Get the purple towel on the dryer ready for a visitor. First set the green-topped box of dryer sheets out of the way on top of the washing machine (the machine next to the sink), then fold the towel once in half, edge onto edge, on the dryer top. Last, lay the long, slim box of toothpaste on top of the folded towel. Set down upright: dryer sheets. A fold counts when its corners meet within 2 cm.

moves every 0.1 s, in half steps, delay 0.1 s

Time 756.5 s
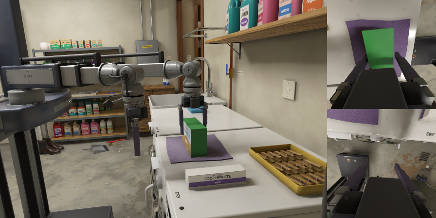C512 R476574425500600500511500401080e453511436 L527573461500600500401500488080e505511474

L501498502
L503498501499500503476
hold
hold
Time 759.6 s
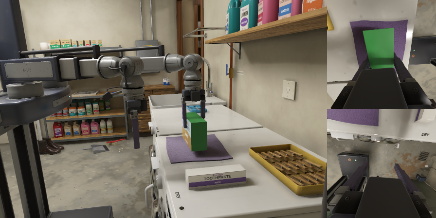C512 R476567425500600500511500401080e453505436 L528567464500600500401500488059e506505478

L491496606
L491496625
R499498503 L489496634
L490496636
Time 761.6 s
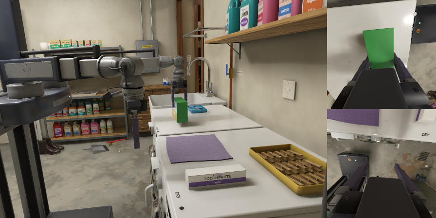C512 R476567425500600500511500401080e453505436 L521567559499600500401499488059e496505560

R498516501e500518500 L498514501e498518501
R498530501e500534500 L498530501e498534501
R498540501e500542500 L500538500e498542501
R500532500e500534500 L500532500e498534501
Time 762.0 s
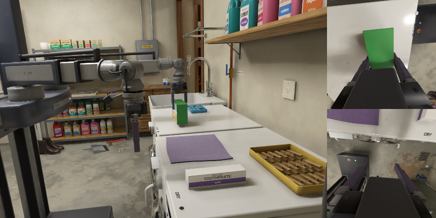C512 R476572425500600500511500401080e453510436 L521572559499600500401499488059e496510560

R500516500e500518500 Le498518501
Re500506500
hold
hold
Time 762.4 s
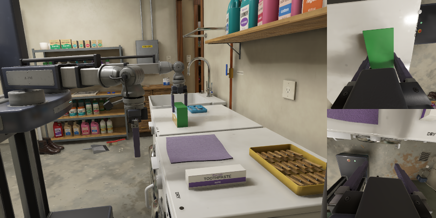C512 R476575425500600500511500401080e453512436 L521575559499600500401499488059e496512560

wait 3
R498500501 L498500501
hold
R498500501
hold
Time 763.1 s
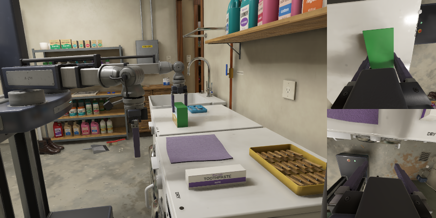C512 R475575425500600500511500401080e453512436 L521575559500600500401500488059e496512560

R501500502
hold
hold
R500498500 L500498500500500500500
hold
hold
hold
R499498503
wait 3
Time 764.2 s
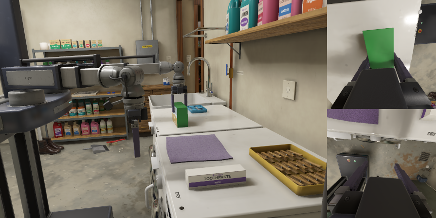C512 R475575425500600500511500401080e453512437 L521575559500600500401500488059e496512560

R500498500 L500498500500500500521
hold
hold
hold
hold
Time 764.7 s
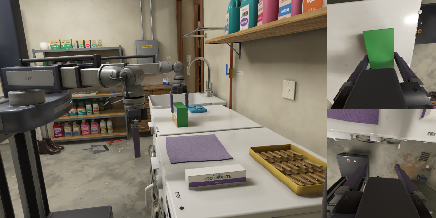C512 R476575425500600500511500401080e453512436 L521575559500600500401500488080e496512560

hold
R501498502500502500478 L499498498
R508498506500508500500 L500498481
R520498510500516500500 L503498457
R537498515501526497500 L509498424
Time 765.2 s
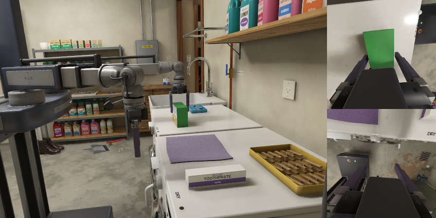C512 R477575426500600500508500400080e455512437 L521575556500600500401500488080e497512557

R548498518501536497500 L511498399500504500478
R554498522504542499500 L507498382499518498500
R556498524504546499500 L497498377497534499500
R559498525504546499500 L480498374497550497500
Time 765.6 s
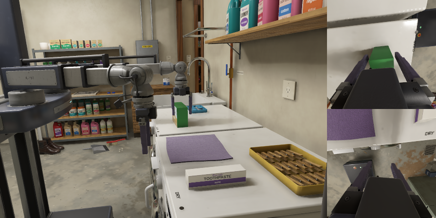C512 R486575429501600501483502401058e463512439 L523575537500600500400500495074e498512539

R559498525502546499500 L461498380497562497500
R559498525502546499500 L443498384497568497500
R557498526502546499500 L435498391497568497500
R554498524504542499500 L434498402498562494500
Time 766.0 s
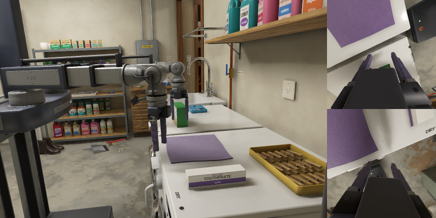C512 R498575434502600502454503411058e474512442 L515575513502600499407502536058e489512520

R547498520504536499500 L439498417498556494500
R535496516502526499500 L453498440499542496500
R522496510501518497500 L468496460497528499500
R510496505499510498500 L484498482
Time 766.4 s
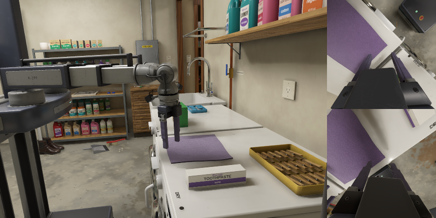C512 R506575438503600504435504424058e481512443 L505575498504600497424505565058e479512510

L494498496500504500500
R501498502500500500500
hold
hold
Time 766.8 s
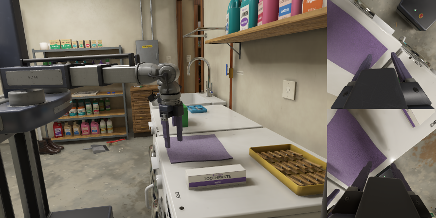C512 R507575438503600504433505426058e481512443 L504575496504600497427505568058e478512509

R499498503 L501498504
R499498504 L502498506
R500498506 L504498507498498501500
hold
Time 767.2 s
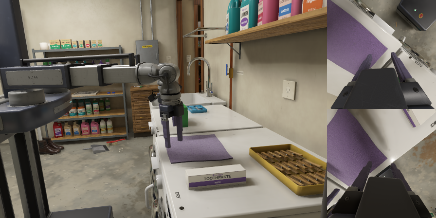C512 R507575438503600504433505426058e481512444 L504575497504600497426505567058e479512510

hold
hold
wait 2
R500502500 L498504501
R500516500e502520499 L498516501e500520500
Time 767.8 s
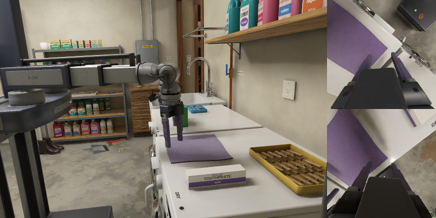C512 R507575438503600504433505426058e481512444 L505575497504600496426505567058e479512510

R499534503e502534499 L498536501e502534499
R499550503e500548500 L499550503e502548499
R499556503e502552499 L499556503e502552499
R500552500e502550499 L499552503e502550499
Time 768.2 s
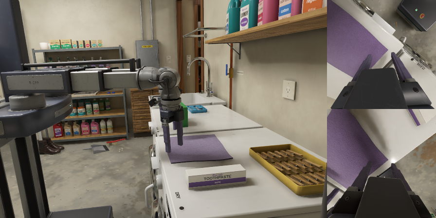C512 R507582438503600504433505426058e481520444 L504582497504600496426505567058e479520510

R498540501e502544499 L500540500e502544499
R498522501e499526498 L500522500e502526499
hold
hold
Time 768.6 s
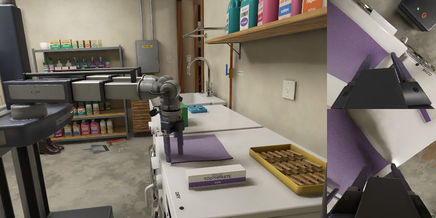C512 R507589438503600504433505426058e481526444 L505589497504600496426505567058e479526510

hold
R501498502 L499498503
R501500502 L499500503
R499502503 L499502503
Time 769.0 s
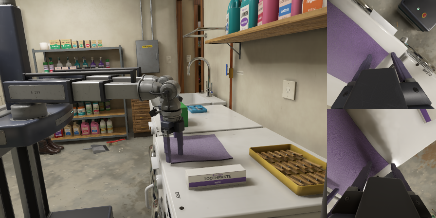C512 R507589438503600504433505426058e481526444 L505589497504600496426505567058e479526510

R498504501 L498504501
R498506501 L498506501
R500506500 L498506501
R499508503 L501508502
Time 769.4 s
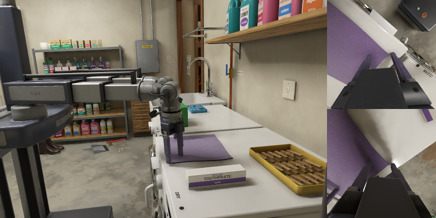C512 R507590438503600504433505426058e481528444 L504590497504600496426505567058e479528510

R499508503 L501508502
R499508503 L501508502
R498496501 L498498501
hold
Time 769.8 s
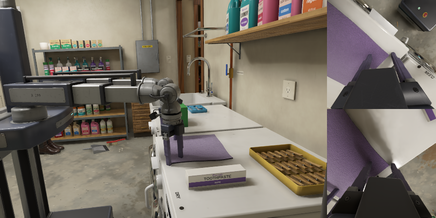C512 R507591438504600504433505426058e481529444 L504591497504600496426505567058e479529510

hold
R499498503
hold
L501498502
hold
R500500500 L501500502
hold
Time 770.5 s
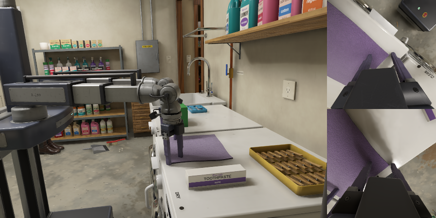C512 R507591439503600504433505426058e481529444 L505591497504600496426505567058e479529510

hold
hold
R501498504500500500493 L502498499500500500493
R504498507500500500486 L503498497502500499486
R507498508 L507498496
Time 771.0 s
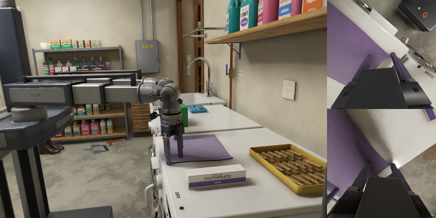C512 R507591439504600504433506426055e481529444 L505591497504600496426506567057e479529510

R507498508500500500482 L506498494500502500480
R504498507 L507498496
R504498507500500500490 L505498496500500500490
R507498508500500500490 L506498494
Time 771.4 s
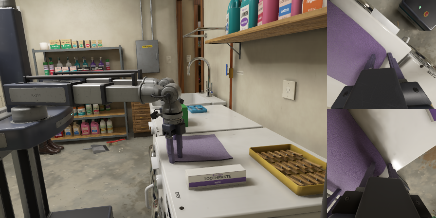C512 R509591440504600505433506426028e482529445 L506591496504600496426506567030e481529509

R506498506500500500490 L504498494500500500490
R506498506500500500494 L506498494499500498490
R506498504500500500495 L507498496500500500491
R507498508 L506498494500500500500
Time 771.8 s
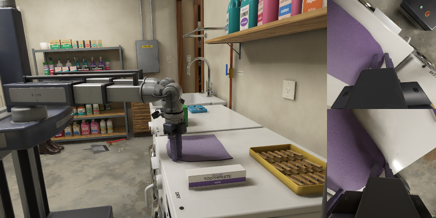C512 R510591441504600505433506426018e483529446 L507591495505600496426507567013e481529508

R507498508501500497491 L506500494498500501494
R507498508 L508500493
R506498506500500500495 L508500493
R507500508500500500495
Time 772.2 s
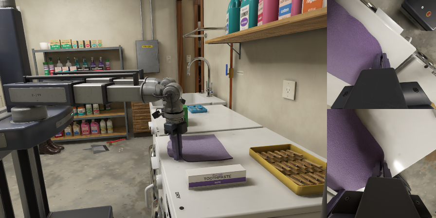C512 R511591443505600506434508426005e484529447 L508591494505600495426507567007e483529507

L505500496
L504498499499500498500
hold
R503498501500500500490
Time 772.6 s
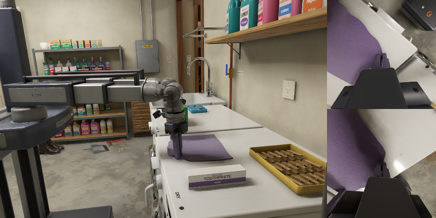C512 R511591443505600505433508426004e484529447 L509591493506600495426508567007e483529507

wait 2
L502500499
hold
R503496501 L502496499
R501484502e502486499 L502484499e501486497
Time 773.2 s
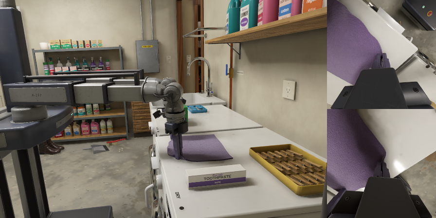C512 R511591443505600506434508426003e484529447 L509591493506600495426508567006e483529507

R500472500e502474499 L502472499e501474497
R500466500e502470499 L500468500e501470497
R498476501e502480499 L498476501e500480500
hold
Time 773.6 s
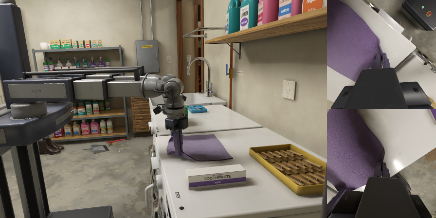C512 R512586443505600506433508426003e484524447 L509586493506600495426508567006e483524507

hold
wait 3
R502496499516504510500 L501496504487496513500
R508490498530508520500 L506492504473492526500
R518484496536516526500 L516486505469484533500
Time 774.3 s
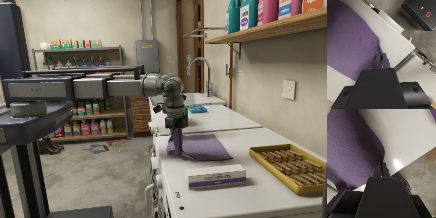C512 R512586443502599511432510427003e488524442 L509586493501599490425507566006e487524511

R523478499533524529500 L523480505471478533500
R527476498526532529500 L529476505477470533500
R533474498521538531500 L534474508482464533500
R540476500514544531500 L540476506488458535500
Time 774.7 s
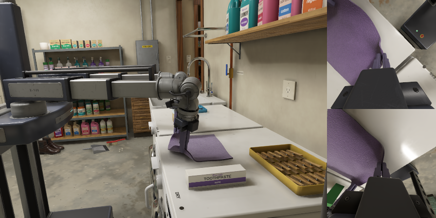C512 R516583443487594532419509442003e502524430 L514583494483594471414501552006e503524521

R546478498511548532500 L544478507495454535500
R548480499504552532500 L549480507500450534500
R550484498500554532500 L551484507506446532500
R551488502493554530500 L552490506511446528500
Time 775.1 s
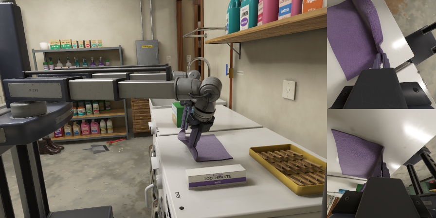C512 R526579442480588543405492471003e516524424 L523579495473588461404481523006e517524526

R553494501488556529500 L552494506515446527500
R552500504483556526500 L554500503520446523500
R552506504480554521500 L552506504523446518500
R550512505476554516500 L551512502527448512500
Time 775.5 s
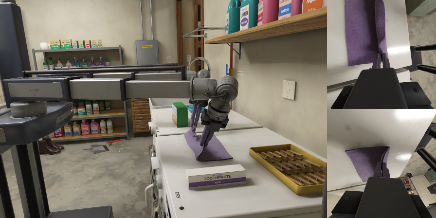C512 R536579442479588544404473509003e526524424 L534579496473588461408464485006e527524526

R547516503471552514500 L547516503530450507500
R541520503469548508500 L543520503532454502500
R538520500465544503500 L539520504533456498500
R532520502463538495500 L533520504535462491500
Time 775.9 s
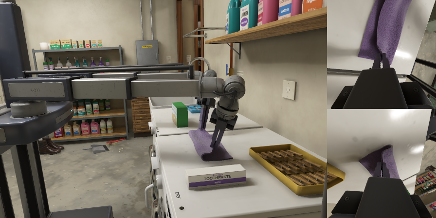C512 R545583443485593533415471545003e531524431 L543583496480594471420467449005e532524520

R526516502461532490500 L527516504537468484500
R518514503459524484500 L518514503539478477500
R511508501458516482500 L512508504536486475500
R504502501470508487500 L505502503526492483500
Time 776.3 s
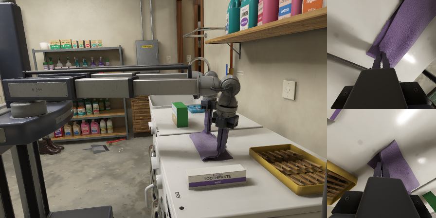C512 R550586443496599509425491566003e527524445 L549586496494600492430490429005e527524508

hold
hold
hold
hold
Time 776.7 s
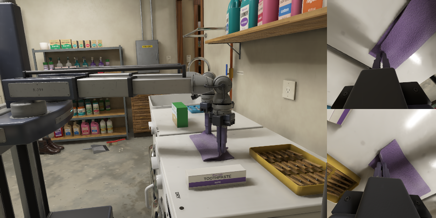C512 R551587443500600500427500568003e526524448 L549587497500600500432500427005e526524505

R504496501 L501496504
R509496501 L502498506499502498500
R511496501 L504498505
R509496501498500501513 L502498506500500500511
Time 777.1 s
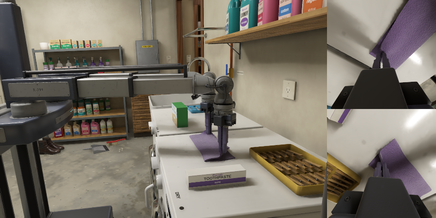C512 R552587443500600500427500568003e527524448 L550587497500600500431500427005e526524506

R508496498 L505496509500500500500
R509496495500500500524 L506496511500500500522
R508496491 L508496512
R508496491499500498535 L508496510500500500518
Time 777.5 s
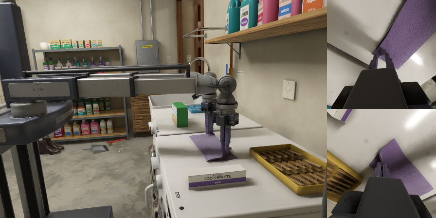C512 R554587442499600500427499568013e530524447 L551587499500600500431500427027e527524507

R508498493 L508498510
R510496492 L508498512
R513496487 L511496515
R518496484 L515496520
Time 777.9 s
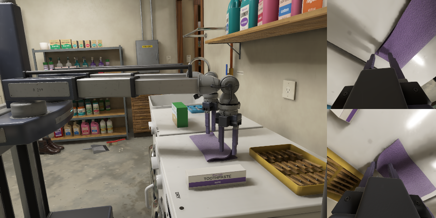C512 R556587440500600500426500568038e531524445 L553587501500600500431500427039e529524509

R523496480 L521496525
R526496477 L523496530499500498500
R525496475 L523496530499500496500
R522496478 L517496526499500496500
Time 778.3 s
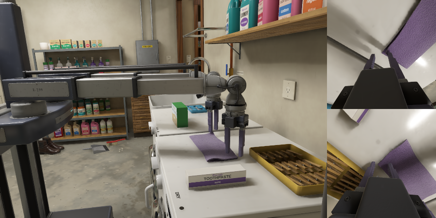C512 R561587435500600500426500568038e537524441 L558587506501600500431500427039e533524514

R513496487 L509496516499500496500
L502496508
R498496501 L499496503
hold
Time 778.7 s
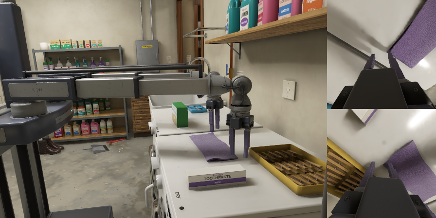C512 R563587433500600500426500568038e539524440 L559587508503600499431501427039e533524516

hold
hold
hold
R497496503
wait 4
R498504501e502508499 L498504501e500508500
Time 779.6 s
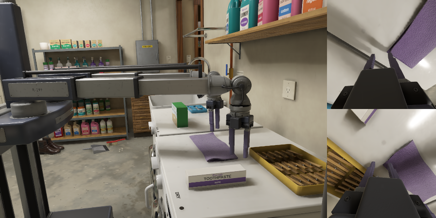C512 R563587434500600500426500568038e538524440 L559587508503600499431501427039e533524516

R498514501e502518499 L499514503e500518500
R498518501e502522499 L499518503e500522500
L499510503
hold
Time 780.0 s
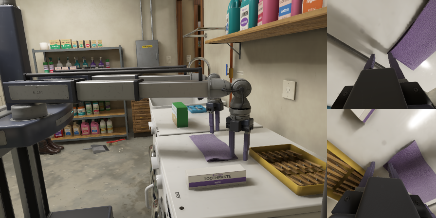C512 R563590433500600500426500568038e538527440 L559590508503600499431501427039e533527516

R496496501
hold
L498498501
hold
R499492503 L498492501
R499478503e502482499 L498480501e500482500
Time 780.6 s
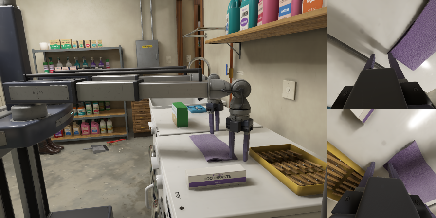C512 R563590433500600500427500568038e538527440 L559590508503600499431501427039e533527516

R499460503e502466499 L498462501e500466500
R498444501e502454499 L498446501e500454500
R498438501e502450499 L496440501e500450500
R498444501e502450499 L498444501e500450500
